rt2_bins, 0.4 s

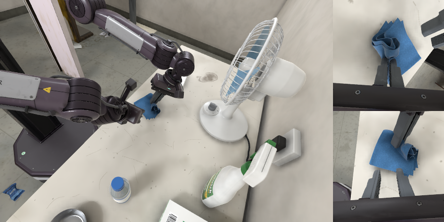R 565 134 845, -2 69 -73, 100 3 0, 28. L 589 222 825, -34 -28 -90, -74 -52 44, 4. Camera 783 -170 1333, -19 58 -79, 87 47 13

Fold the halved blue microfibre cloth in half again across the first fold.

0 138 137 125 130 117 132 255 128 128 128 128 128 128 247
